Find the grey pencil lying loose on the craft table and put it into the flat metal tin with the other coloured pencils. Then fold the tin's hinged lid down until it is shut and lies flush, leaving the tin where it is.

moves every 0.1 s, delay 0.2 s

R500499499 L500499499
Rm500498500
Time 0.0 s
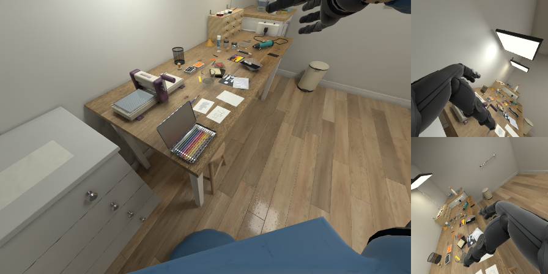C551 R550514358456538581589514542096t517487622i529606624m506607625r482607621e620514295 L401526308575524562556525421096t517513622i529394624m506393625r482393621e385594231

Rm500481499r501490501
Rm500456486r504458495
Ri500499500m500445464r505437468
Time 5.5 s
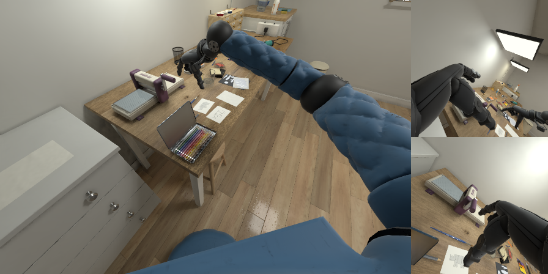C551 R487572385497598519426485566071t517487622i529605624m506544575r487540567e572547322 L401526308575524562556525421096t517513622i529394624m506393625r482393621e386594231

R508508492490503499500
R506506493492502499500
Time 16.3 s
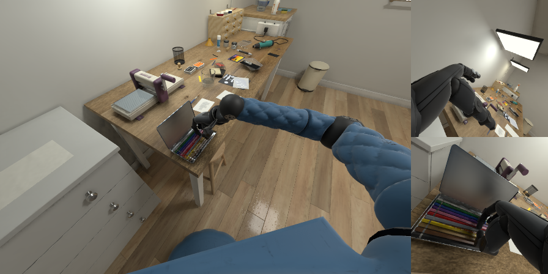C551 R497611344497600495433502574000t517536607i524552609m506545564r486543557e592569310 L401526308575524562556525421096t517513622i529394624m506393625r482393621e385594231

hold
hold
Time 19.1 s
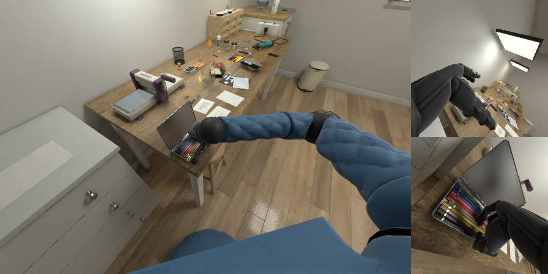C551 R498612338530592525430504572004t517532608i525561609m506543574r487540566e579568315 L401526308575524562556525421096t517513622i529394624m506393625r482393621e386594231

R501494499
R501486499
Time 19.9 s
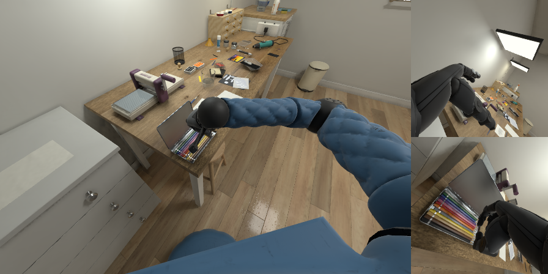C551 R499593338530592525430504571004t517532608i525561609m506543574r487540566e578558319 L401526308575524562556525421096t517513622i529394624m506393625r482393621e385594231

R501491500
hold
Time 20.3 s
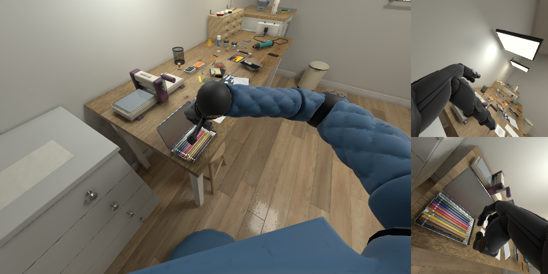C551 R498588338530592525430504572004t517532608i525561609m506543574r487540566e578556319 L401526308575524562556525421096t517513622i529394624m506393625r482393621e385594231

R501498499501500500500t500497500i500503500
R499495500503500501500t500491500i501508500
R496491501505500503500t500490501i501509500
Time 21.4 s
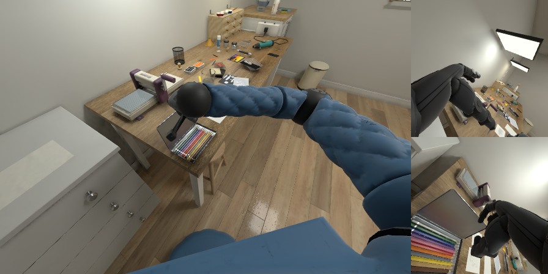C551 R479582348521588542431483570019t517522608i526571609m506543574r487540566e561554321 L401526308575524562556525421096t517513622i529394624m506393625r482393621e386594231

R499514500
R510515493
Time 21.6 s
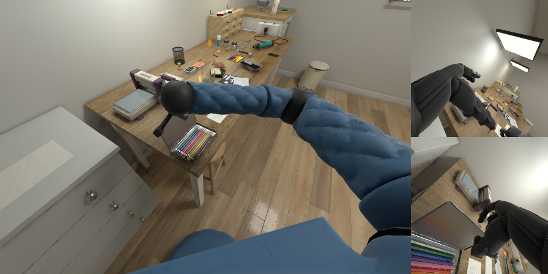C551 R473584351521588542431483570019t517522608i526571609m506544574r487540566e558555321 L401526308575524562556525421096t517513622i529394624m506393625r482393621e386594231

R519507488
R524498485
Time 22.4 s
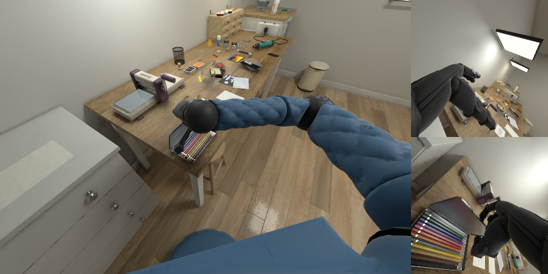C551 R490590340520588542430482570019t517522608i526571609m506544574r487540566e575560319 L401526308575524562556525421096t517513622i529394624m506393625r482393621e386595231

R520519488
R516519489
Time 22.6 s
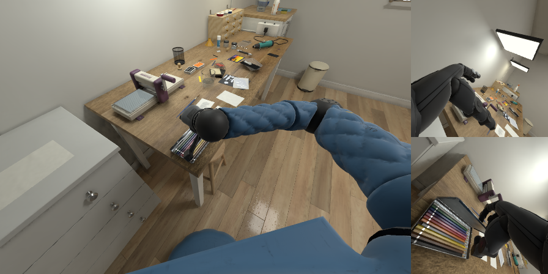C551 R495594337520588542431483570019t517522608i526571609m506544574r487540566e580562317 L401527308575524562556525421096t517513622i529394624m506393625r482393621e386595231

R513518492
R511518494
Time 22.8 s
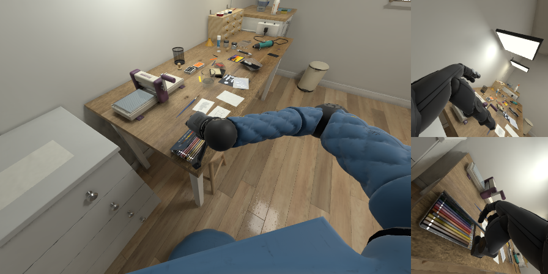C551 R499598334520588542431483570019t517522608i526571609m506544574r487540566e584565315 L401527308575524562556525421096t517513622i529394624m506393625r482393621e386595231

R508518495e508506495
R506517495
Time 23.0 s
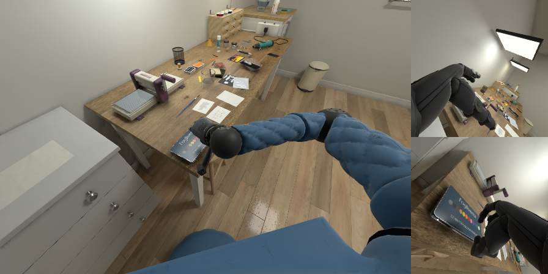C551 R502602333520588542431483570019t517522608i526571609m506544574r487540566e586567313 L401527308575524562556525421096t517513622i529394624m506393625r482393621e386595231

R504514496
R503510498
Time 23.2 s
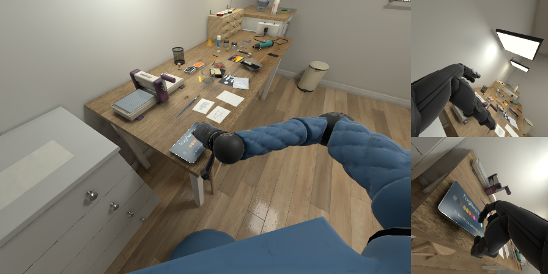C551 R503607332521588542431483570019t517522608i526571609m506544574r487540566e588568313 L401526308575524562556525421096t517513622i529394624m506393625r482393621e386595231

R502508499
R502507499
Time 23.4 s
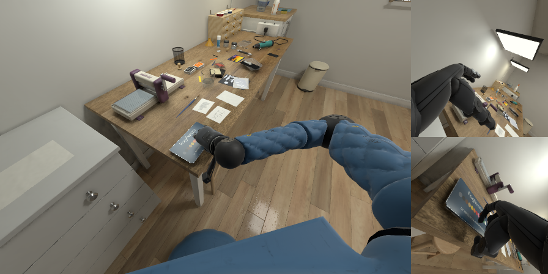C551 R504610331521588542431483570019t517522608i526571609m506544574r487540566e588570312 L401526308575524562556525421096t517513622i529394624m506393625r482393621e386595231

R502503499
hold
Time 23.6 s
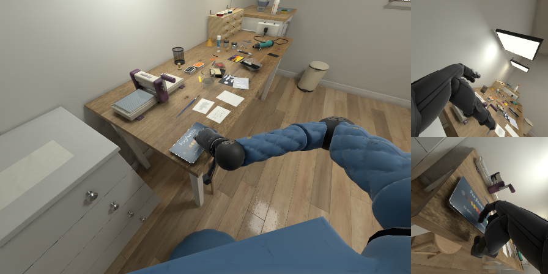C551 R504612331520588542431483570019t517522608i526571609m506544574r487540566e588570311 L401526308575524562556525421096t517513622i529394624m506393625r482393621e386595231

hold
R502495499
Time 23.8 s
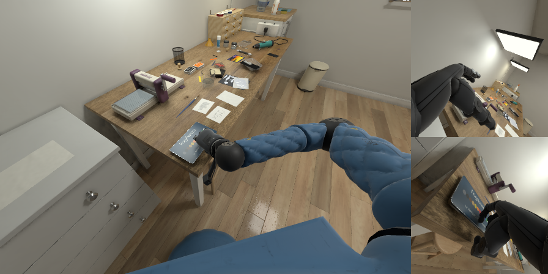C551 R504612331520588542431482570019t517522608i526571609m506544574r487540566e589571311 L401526308575524562556525421096t517513622i529394624m506393625r482393621e386595231

R503486500t500497500i500502500
R509476506t500491502i501508502
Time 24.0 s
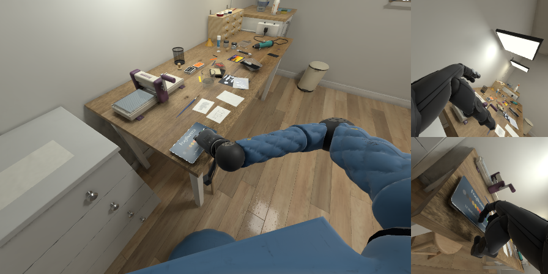C551 R504612331520588542431482570019t517522608i526571609m506544574r487540566e589570311 L401527308575524562556525421096t517513622i529394624m506393625r482393621e386595231

R517471510t500486509i501514509e518478502
R525465514t500485514i501514515
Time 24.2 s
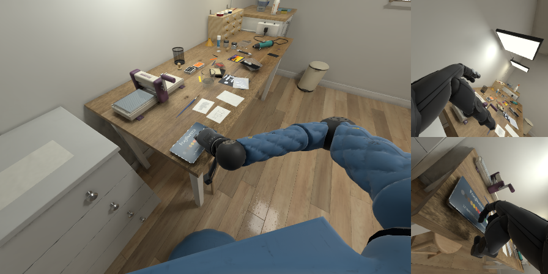C551 R505608332520588542431483570021t517520608i526572609m506544574r487540566e591568312 L401527308575524562556525421096t517513622i529394624m506393625r482393621e386595231

R529461517t500484512i501516512
R529461518t500484507i501516506
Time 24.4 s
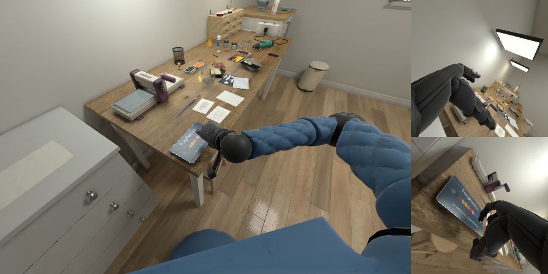C551 R510601335521588542431483570035t517511614i527582616m506544574r487540566e596562311 L401526308575524562556525421096t517513622i529394624m506393625r482393621e386595231

R528463517t500485501i501512501
R521471513i501509499
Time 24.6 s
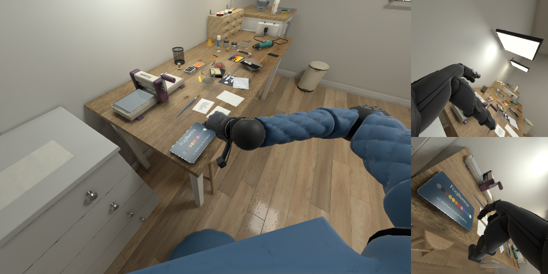C551 R516593339520588542431483570051t517501622i528593624m506544574r487540566e603556309 L401526308575524562556525421096t517513622i529394624m506393625r482393621e385595231

R514482508t500494498
R507491503
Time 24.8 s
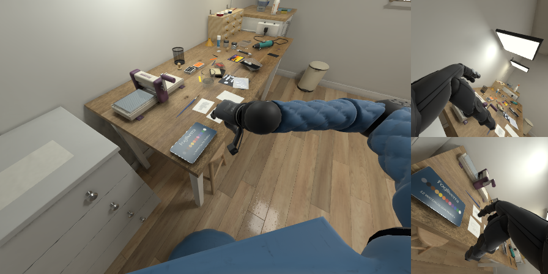C551 R522585343520588542431483570064t517492623i529601625m506544574r487540566e608551307 L401526308575524562556525421096t517513622i529394624m506393625r482393621e385595231

Ri500501500
Rt500499500
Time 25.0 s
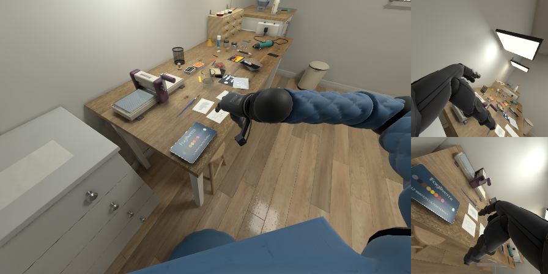C551 R524582344520588542431483570069t517488622i529605624m506544574r487540566e610550306 L401526308575524562556525421096t517513622i529394624m506393625r482393621e385595231

hold
hold
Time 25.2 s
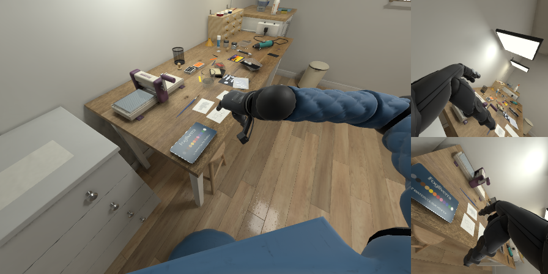C551 R524582344521588542431483570070t517487622i529605624m506544574r487540566e610550306 L401526308575524562556525421096t517513622i529394624m506393625r482393621e385595231

hold
R500499500
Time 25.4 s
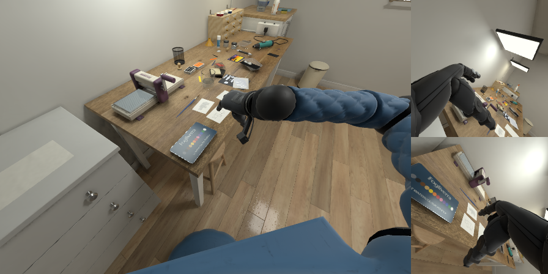C551 R524582344521588542431483570070t517487622i529604624m506544574r487540566e610550306 L401526308575524562556525421096t517513622i529394624m506393625r482393621e385594231

hold
R500499499
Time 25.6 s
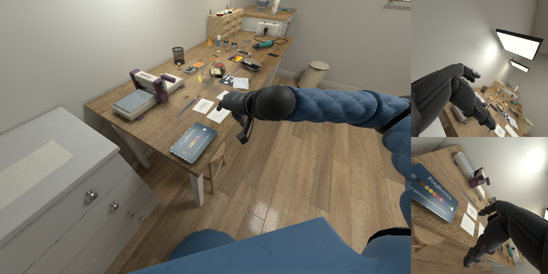C551 R524582344521588542431483570070t517487622i529604624m506544574r487540566e610550306 L401526308575524562556525421096t517513622i529394624m506393625r482393621e385594231

hold
hold
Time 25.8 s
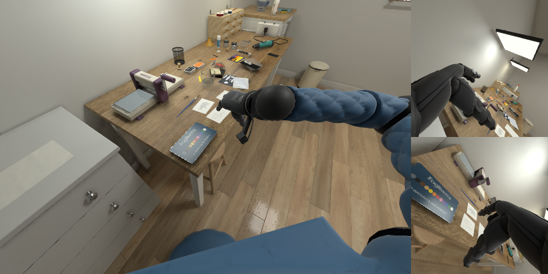C551 R524582344521588542431483570070t517487622i529604624m506544574r487540566e610550306 L401526308575524562556525421096t517513622i529394624m506393625r482393621e385594231

hold
hold
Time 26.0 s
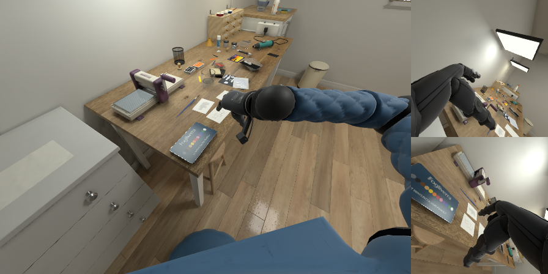C551 R524582344521588542431483570070t517487622i529604624m506544574r487540566e610550306 L401526308575524562556525421096t517513622i529394624m506393625r482393621e385594231

hold
hold
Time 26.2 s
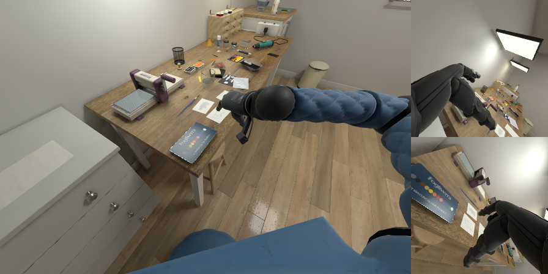C551 R524582344521588542431483570070t517487622i529604624m506544574r487540566e610550306 L401526308575524562556525421096t517513622i529394624m506393625r482393621e385594231

hold
hold
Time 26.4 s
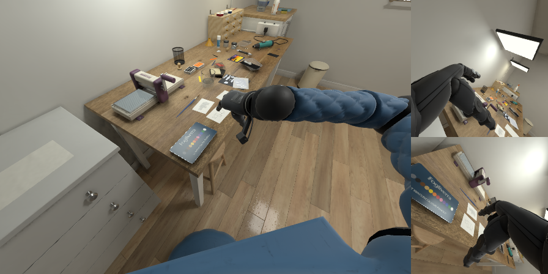C551 R524582344521588542431483570070t517487622i529604624m506544574r487540566e610550306 L401526308575524562556525421096t517513622i529394624m506393625r482393621e385595231

done
